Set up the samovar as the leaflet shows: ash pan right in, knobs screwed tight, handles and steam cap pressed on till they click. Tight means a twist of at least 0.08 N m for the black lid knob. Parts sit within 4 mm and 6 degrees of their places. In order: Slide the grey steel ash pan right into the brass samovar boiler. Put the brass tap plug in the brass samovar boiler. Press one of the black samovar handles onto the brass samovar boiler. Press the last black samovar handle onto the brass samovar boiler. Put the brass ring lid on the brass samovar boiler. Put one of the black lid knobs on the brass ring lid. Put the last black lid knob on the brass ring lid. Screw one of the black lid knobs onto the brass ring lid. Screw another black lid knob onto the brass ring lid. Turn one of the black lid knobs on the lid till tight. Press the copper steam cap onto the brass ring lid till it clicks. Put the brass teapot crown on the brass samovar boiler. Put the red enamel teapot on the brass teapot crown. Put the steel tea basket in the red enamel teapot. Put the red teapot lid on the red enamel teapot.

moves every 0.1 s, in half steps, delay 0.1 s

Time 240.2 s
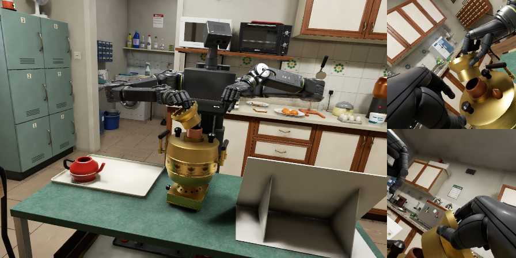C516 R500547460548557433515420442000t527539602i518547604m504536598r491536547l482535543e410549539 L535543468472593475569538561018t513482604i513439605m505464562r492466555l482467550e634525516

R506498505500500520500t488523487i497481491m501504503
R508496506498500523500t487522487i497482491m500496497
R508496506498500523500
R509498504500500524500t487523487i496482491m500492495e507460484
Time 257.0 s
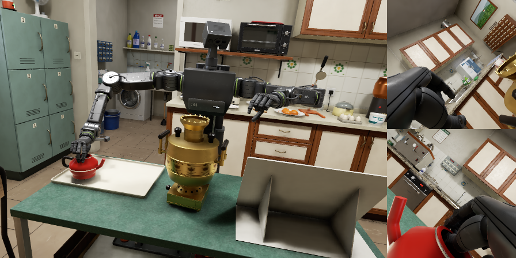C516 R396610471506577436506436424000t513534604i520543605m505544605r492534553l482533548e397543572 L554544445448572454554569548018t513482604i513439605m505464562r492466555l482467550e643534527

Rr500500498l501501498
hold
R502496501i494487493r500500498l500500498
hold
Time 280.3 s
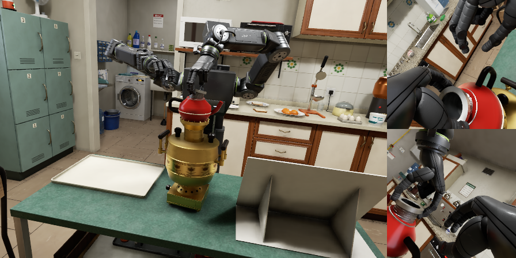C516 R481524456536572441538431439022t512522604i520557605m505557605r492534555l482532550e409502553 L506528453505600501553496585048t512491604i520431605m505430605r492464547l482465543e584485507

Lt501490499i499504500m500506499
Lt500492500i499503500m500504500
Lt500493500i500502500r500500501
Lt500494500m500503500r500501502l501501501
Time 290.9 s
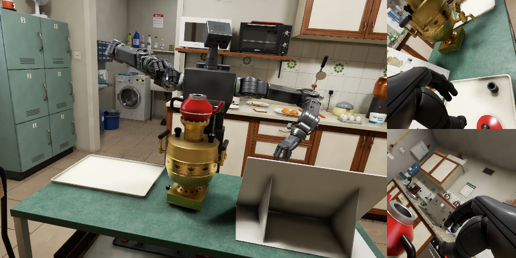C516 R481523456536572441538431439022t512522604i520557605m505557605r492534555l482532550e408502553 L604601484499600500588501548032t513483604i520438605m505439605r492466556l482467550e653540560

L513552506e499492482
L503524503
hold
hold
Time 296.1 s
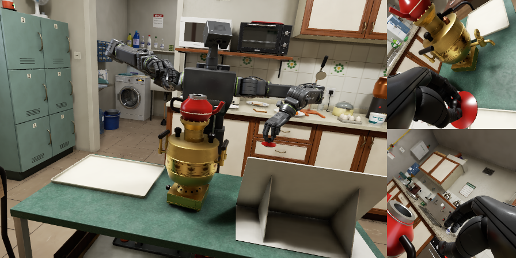C516 R481524455536572441538431439022t512522604i520557605m505557605r492534555l482532550e408502553 L582571476500600500588500547008t512471604i521450605m506450605r491464547l482465543e650532542

L414396477
L414400477t502487495m499506497
L410404475
L406410475
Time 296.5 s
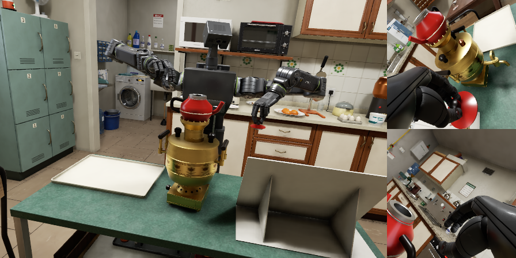C516 R481524455536572441538431439022t512522604i520557605m505557605r492534555l482532550e408502553 L566553471500600501588500547008t512471604i521450605m505450605r491464547l482465543e643522528

L402412474
L401412471e419434435
L398416469t502488496i498507497e411434438
L393422470e405438444
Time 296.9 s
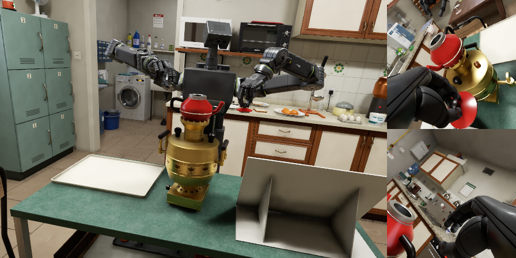C516 R481524455536572441538431439022t512522604i520557605m505557605r492534555l482532550e408502553 L550537466500600501588500547007t512470604i521450605m505450605r491464547l482465543e630511516

L391430469499500502500e397446447
L390438466e390454453
L386444466e384460457
L383452467e379466461
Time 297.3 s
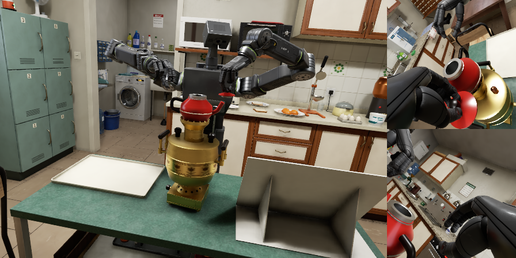C516 R481524455536572441538431439022t512522604i520557605m505557605r492534555l482532550e408502553 L530524460500600501588499547008t512470604i520450605m505450605r491464547l482465543e613501506

L393470470e387478469
L411490473e406490475
L445510482
L475520491
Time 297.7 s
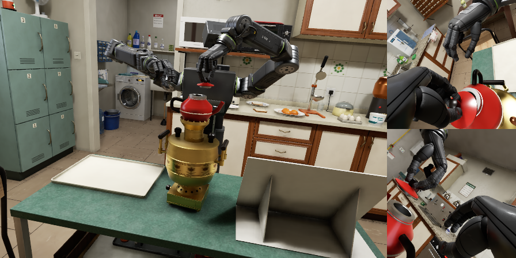C516 R481524455536572441538431439022t512522604i520557605m505557605r492534555l482532550e408502553 L511518454500600502588499547007t512470604i520450605m505450605r491464547l482465543e593496501

L497518497
hold
hold
hold
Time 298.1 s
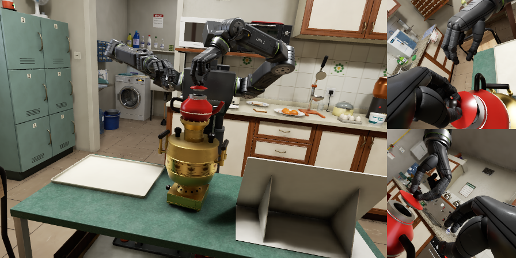C516 R481524455536572441538431439022t512522604i520557605m505557605r492534555l482532550e408502553 L508521453499600501588500547007t512470604i520450605m505450605r491464547l482465543e590497500

L501500503
hold
hold
L505500502
L507500503
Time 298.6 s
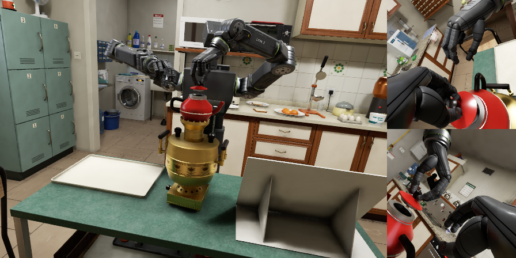C516 R481524455536572441538431439022t512522604i520557605m505557605r492534555l482532550e408502553 L508521453499600501588500547007t512470604i520450605m505450605r491464547l482465543e590497500

hold
Lt503488496i498508497m500505498
hold
hold
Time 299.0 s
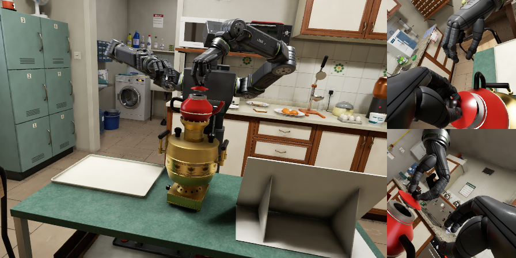C516 R481524455536572441538431439022t512522604i520557605m505557605r492534555l482532550e408502553 L508521453499600501588500547007t512470604i520450605m505450605r491464547l482465543e591497500

L499500506499500502500
L498502510498500505500
hold
L500502504
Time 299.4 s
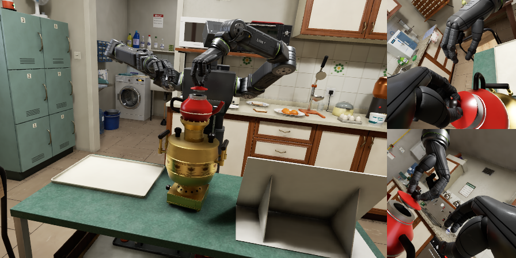C516 R481524455536572441538431439022t512522604i520557605m505557605r492534555l482532550e408502553 L508521453498600500588501547008t513470604i520450605m505451604r491464547l482465543e592497500

L502506501
L502512501
L502518501
L502520501
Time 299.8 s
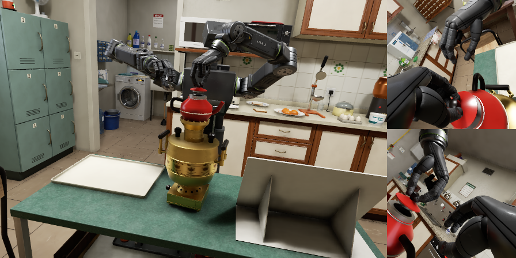C516 R481524456536572441538431439022t512522604i520557605m505557605r492534555l482532550e408502553 L507523454497600500588503547008t513470604i520450605m505451604r491464547l482465543e593498500

L503520499
L501516498t501488496
L501510498
hold
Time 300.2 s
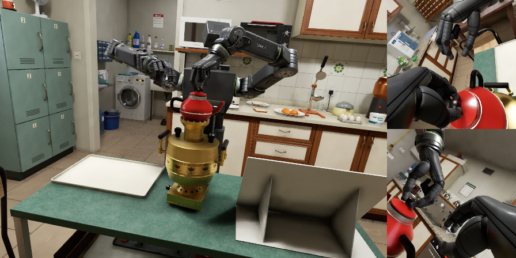C516 R481524456536572441538431439022t512522604i520557605m505557605r492534555l482532550e408502553 L508526453497600500588503547008t513470604i520450605m505451604r491464547l482465543e593500499

hold
L500500500
L501500498
L501500498
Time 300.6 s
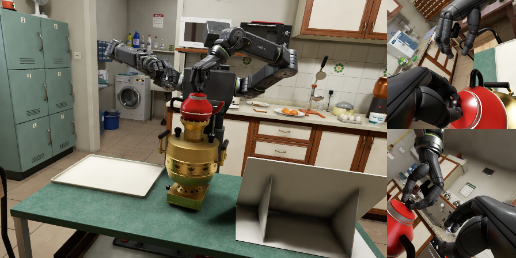C516 R481523456536572441538431439022t512522604i520557605m505557605r492534555l482532550e408502553 L507527453497600500588503547008t513470604i520450605m505451604r491464547l482465543e593500499

hold
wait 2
R502490505 Lt500494498i499504499m500502500
R504482511501502503500 Lt500501500i500501500m500501500
R509474535502504505500 Li500499500m500499500
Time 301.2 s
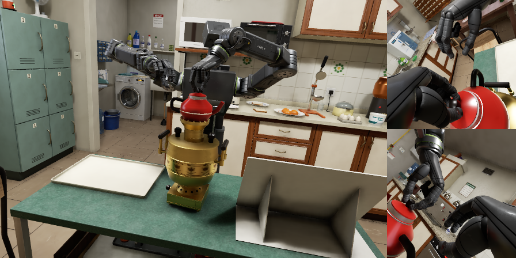C516 R481523456536572441538431439022t512522604i520557605m505557605r492534555l482532550e409502553 L507527452497600500588503547008t513471604i520450605m505451605r491464547l482465543e593500499

R511472560500508511500 Lt500501500i500498500m500498500
R507472587496514518500e489482559 Lt500501500i500497500m500497500
R499476600495518522500e478500563 Lt500502500i500497500m500497500
R484484600504514521500e476508568 L500494504t500509500i500492500m500491500r500502502l500501503
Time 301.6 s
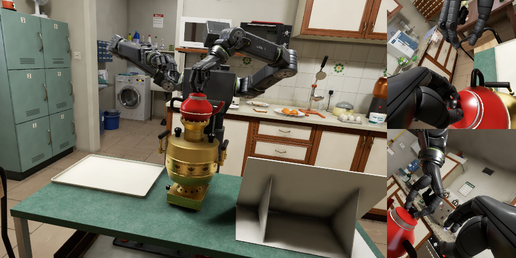C516 R482519464530573439539432437022t512522604i520557605m505557605r492534555l482532550e409497560 L507527452497600500588503547012t513473604i520447605m505449605r491464547l482465543e593500499

R472490593518504519500e478512569 L500488504r500501503
R467500577532496512500e480516559 L501474503r500502506l500501505
R470504568539490506500e480528544 L503458503
R467512564541488501500e476544529 L506434501r500500503
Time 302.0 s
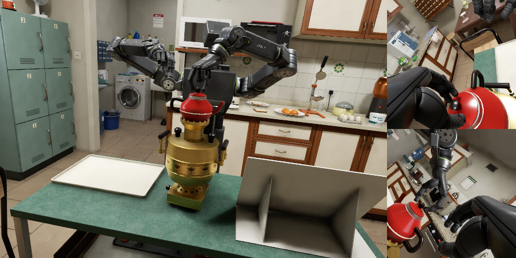C516 R477517480518580443542441431022t512522604i520557605m505557605r492534555l482532550e404500572 L507525453497600500588503547028t513481604i520440605m505441605r492465550l481466546e592499499

R460516565539488500500e473562521 L518420499499498502500r500500502l500500501
R454522565532490501500e470576522 L555432505495494506500m501499500r500500502l500500501
R453526560521494503500e474580523 L597464513493492510500
R464522547e482566525 L630494519492490514500l501501502
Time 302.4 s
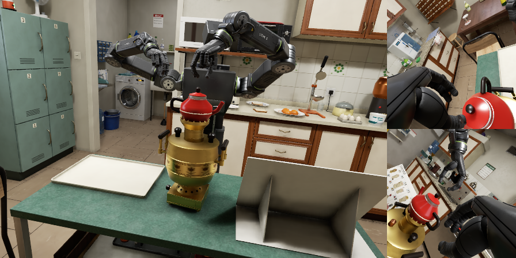C516 R470520492520591463547458422022t512522604i520557605m505557605r492534555l482532550e399510577 L510513452496600499588504548030t513482604i520439605m505440605r492466554l481466548e592495501

R478514534e489546519 L643512523491488516500l501501501
R489508519e495526511 L642526524490486517500
L640532525490486517500
R498502504502500501500 L638532525490486517500
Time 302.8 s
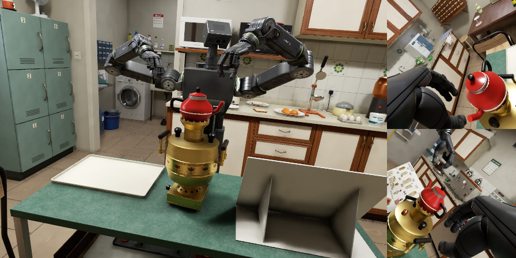C516 R465523498520592467548461421022t512522604i520557605m505557605r492534555l482532550e397520581 L530513455488599493584514553030t513482604i520439605m506439605r492466555l482467550e616500509

L640526521489486515500e607566583
L640524521489486515500e594566588
L634524523489488515500e582566591
R499498502 L622524522491490511500
